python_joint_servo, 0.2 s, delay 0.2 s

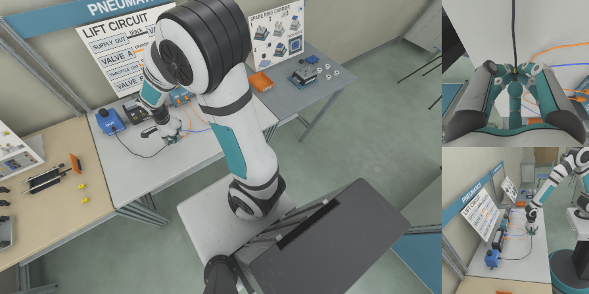R joints -18 20 123 -12 41 83, 473 95 85, -1 -15 -99, 56 -82 12, 18, tips 0 -19 147, 18 -5 147, 8 8 145, 12 -17 93, -10 -5 145. Torso joints 664. Base. Camera -2 153 772, 41 -26 -87, -53 -85 0
arm.servo_j([-0.306, 0.345, 2.139, -0.210, 0.718, 1.448])
arm.gripper.move(0.018)
arm.move_thumb(0.000, -0.019, 0.147)
arm.move_index(0.018, -0.005, 0.147)
arm.move_middle(0.008, 0.008, 0.145)
arm.move_ring(0.012, -0.017, 0.093)
arm.move_little(-0.010, -0.005, 0.145)
torso.move(0.664)
base.move(0.000, 0.000, 0.000)

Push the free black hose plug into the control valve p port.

arm.servo_j([-0.359, 0.381, 2.049, -0.214, 0.722, 1.084])
arm.gripper.move(0.003)
arm.move_thumb(0.000, -0.018, 0.147)
arm.move_index(0.017, -0.005, 0.147)
arm.move_middle(0.000, 0.001, 0.139)
arm.move_little(-0.001, 0.000, 0.139)
